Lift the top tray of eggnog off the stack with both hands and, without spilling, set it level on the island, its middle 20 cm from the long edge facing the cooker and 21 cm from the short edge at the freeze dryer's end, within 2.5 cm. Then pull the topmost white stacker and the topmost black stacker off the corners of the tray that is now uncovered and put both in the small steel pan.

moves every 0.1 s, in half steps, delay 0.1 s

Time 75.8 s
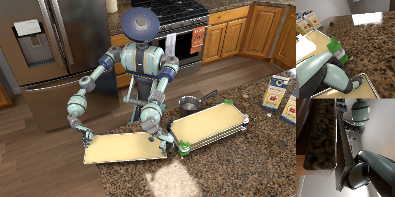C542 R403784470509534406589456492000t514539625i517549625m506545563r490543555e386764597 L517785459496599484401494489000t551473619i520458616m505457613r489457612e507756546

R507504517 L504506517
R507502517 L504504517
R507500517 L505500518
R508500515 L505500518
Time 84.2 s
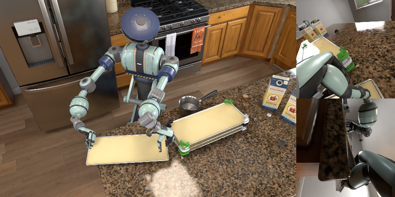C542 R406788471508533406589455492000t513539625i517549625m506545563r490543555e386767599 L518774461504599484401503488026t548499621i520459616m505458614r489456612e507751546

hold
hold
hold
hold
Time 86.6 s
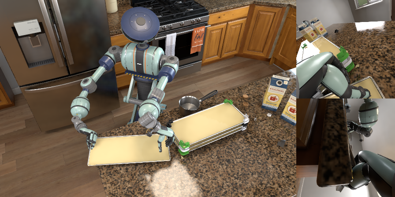C542 R408788470509533406589455492000t513539625i517550625m506544564r490543557e388767597 L518774461504599484401503488026t548499621i520459616m505458614r489456612e507751546

Rt502484500i498522501m500501508r500498508
Rt501482500i498524500m500500503r500499507
Rt500487500i499513500m500500502 L505498515
Rt500496500i500503500
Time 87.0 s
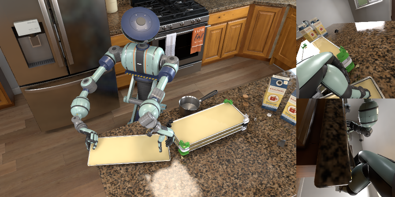C542 R408788470508533406589455492019t515524624i515571625m506544571r490540565e388767597 L518774461504599484401503488026t548499621i520459616m505458614r489456612e507751546

Rm500500502
R503498511m500500502
R502498513t500501500
hold
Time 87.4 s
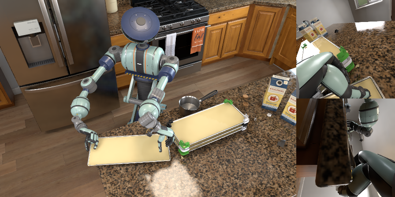C542 R408788470508533406589455492021t515522624i515572626m506544573r490540566e388767597 L518774461504599484401503488026t548499621i520459616m505458614r489456612e507751546

hold
hold
R503494511 L506498514
R503486511e536488478 L506490514e512464495
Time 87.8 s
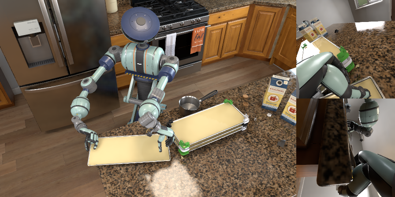C542 R408788470508533406589455492020t515522624i515571626m506544574r490540566e388767597 L518774461504599484401503488026t548499621i520459616m505458614r489456612e507751546

R505474512e536476478 L506478514e511454494
R505462512e536466478 L505468515e511442494
R505458512e534460480 L505460515e512434495
R505450512e530458481 L505452515e514426494
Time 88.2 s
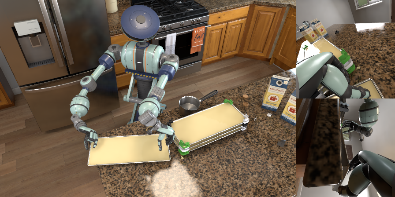C542 R408782470508533406589455492020t515522624i515571626m506544574r490540566e388760597 L518767461504599484401503488026t548499621i520459616m505458614r489456612e507744546

R505446512e530456481 L506450514e514424494
R505450512e534454480 L506454514e514426494
R503450511e536454478 L506454514e514428494
R503452511e536456478 L508456515e514430494
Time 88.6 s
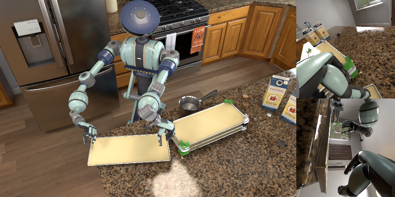C542 R408772470508533406589455492020t515522624i515571626m506544574r490540566e387750598 L518758461504599484401503489026t548499621i520459616m505458614r489456612e507734546

R503454511e536458478 L507458517e512432495
R505456512e536460478 L507460517e512434495
R505456512e536458478 L505460515e514432494
R505458512e539458478 L508460515e514432494
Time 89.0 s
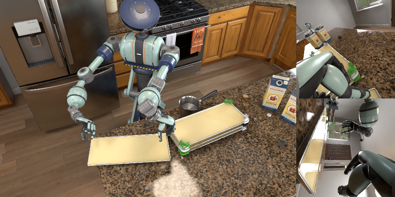C542 R408763470508533406589455492020t515522624i515571626m506544574r490540566e387741598 L518748461504599484401503489026t548499621i520459616m505458614r489456612e507725546

R503452511e537456477 L508456515e514428494
R505458512e538460475 L505462515e512432495
R503454511e537458477 L507460517e512430495
R505460512e540462477 L507464517e514434494
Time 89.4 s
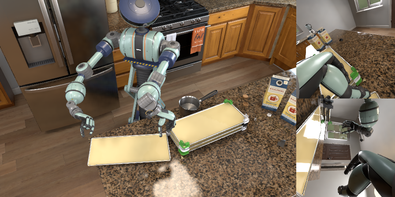C542 R408754470508533406589455492020t515522624i515571626m506544574r490540566e387732598 L518740461504599484401503488026t548499621i520459616m505458614r489456612e507716546

R505458512e540462477 L505462515e514432494
R505454512e540456477 L508456515e515426495
R505452512e540454477 L507456517e514426494
R505452512e538454475 L508458518e514428494
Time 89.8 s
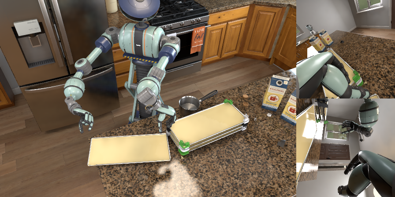C542 R408744470508533406589455492020t515522624i515571626m506544574r490540566e386723598 L518729461504599484401503488026t548499621i520459616m505458614r489456612e507707546

R505458512e541458475 L507462517e514430494
R505462512e544462475 L508468515e514436494
R505472512e547468472 L508476515e514442494
R505484512e545480474 L508486515
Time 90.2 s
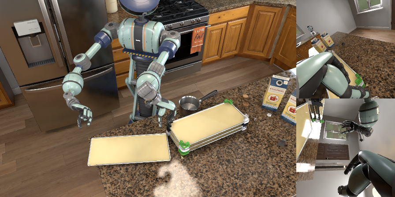C542 R408736470508533406589455492020t515522624i515571626m506544574r490540566e387715598 L518722461504599484401502488026t548499621i520459616m505458614r489456612e507700546

hold
L505500515
hold
hold
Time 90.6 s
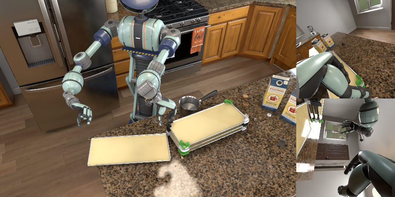C542 R408736470508533406589455492020t515522624i515571626m506544574r490540566e387715598 L518722461504599484401503489026t548499621i520459616m505458614r489456612e507700546

hold
R501492520 L517496508497508497500t477489504i501470509m499471511r498471509
R496494529503502500500 L527494497494514495500t472488504i501463509m499464512r498465509
R491496540504506498500 L535492488491522492500t475492503m500469509r499471507
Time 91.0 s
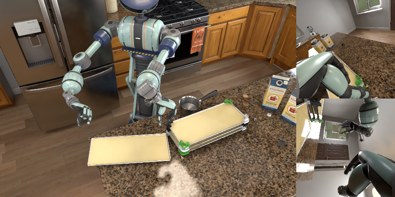C542 R407736471508534406589455491020t515522624i515571626m506544574r490540566e384715600 L520721459505598482400504494041t530492624i521436624m504436623r487435620e507702546

R487496550504506498500 L541488478488530489500t487497500i500481501m500481502r501485502
R482498562506506497500 L552488469484536485500t493500500r501491500
R478500572507508495500 L562486461481542483500
R476500581508510497500 L567484455479544478500
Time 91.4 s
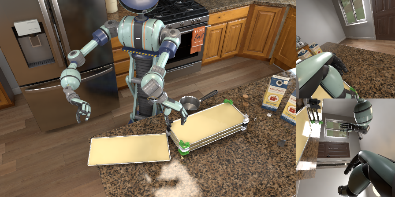C542 R403737484503538408587454484020t515522624i515571626m506544574r490540566e370716613 L531719450509595469403515520057t516489625i521418625m504417625r488418622e510714547

R475498585508510497500 L570482452476544476500t499500500
R473500586510508495500 L571484454476542473500
R472502588510508495500 L570488452477540471500
R472500588508510494500 L568488454476538470500e569528495
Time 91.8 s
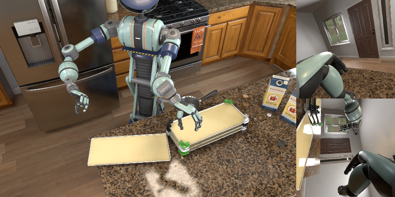C542 R397737500498544410585453475020t515522624i515571626m506544574r490540566e357714631 L544716440514587453416536542057t515490625i521418625m504417625r488416621e520725547

R473500586510510495500 L569488457476536470500e575524498
R475498582508508497500 L572490459477534466500
R476498575507508495500 L574490462478532464500
R479502568507508495500 L576492466481530461500
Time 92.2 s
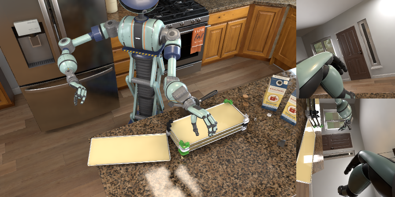C542 R390737520492550414580452465020t515522624i515571626m506544574r490540566e350710648 L561713427520571433446565553057t515490625i521418625m504417625r488416621e537732549

R482502559506506497500 L579492472484526458500
R484502548504504498500 L583496480488524454500
R489500536504504498500 L584498490493522454500
R494498527 L588504507503518452500
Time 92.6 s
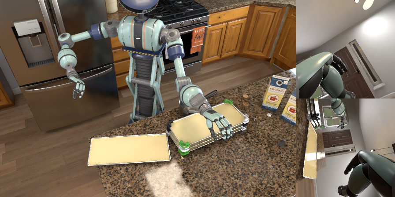C542 R387738529490553416578452460020t515522624i515571626m506544574r490540566e348708659 L575711421528558423477581553057t515490625i521418625m504417625r488416621e558732551

R497498519 L590506519509516451500
R498500511501500499500 L587510535516514452500
L582514550523514456500e612450537
L577520564529514459500e613440548
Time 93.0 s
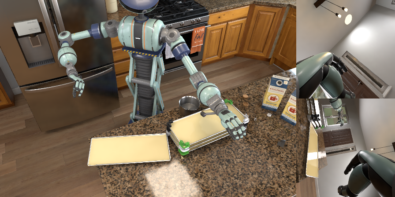C542 R386738532490554417578452459020t515522624i515571626m506544574r490540566e347707661 L592713425539552424515578561057t515490625i521418625m504417625r488416621e584726560

L575528575532512464500e600434553
L568532583534512469500e586426556
L563536589534514471500
L557538592533514476500
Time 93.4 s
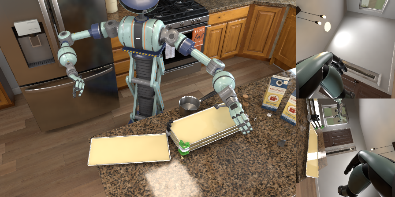C542 R386738532490554417578452459020t515522624i515571626m506544574r490540566e347707661 L607720442547558433544551574057t515490625i521418625m504417625r488416621e608709577

L553538594530516479500
L552542601529518480500
L549544601526518483500
L537534582519512488500
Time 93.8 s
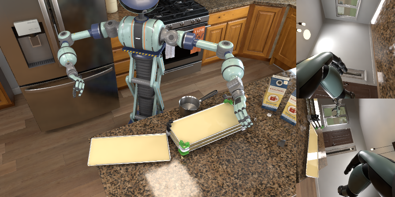C542 R386738532490554417578452459020t515522624i515571626m506544574r490540566e347707660 L618729462548563439560527575057t515490625i521418625m504417625r488416621e618687592

L521524557510508492500
L512522543507508495500
L511522539507508495500e497490497
R501498501 L511520542505508494500e493476493
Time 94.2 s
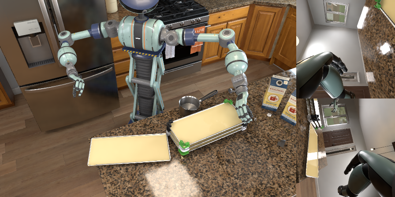C542 R386738532490555417578452459020t515522624i515571626m506544574r490540566e347707660 L623734471547565440566519573057t515490625i521418625m504417625r488416621e619678597

L514522550505510491500e482452484
L524536572508516488500e477442484
L533552592508522485500e484460494
L535558599506524487500e496486499
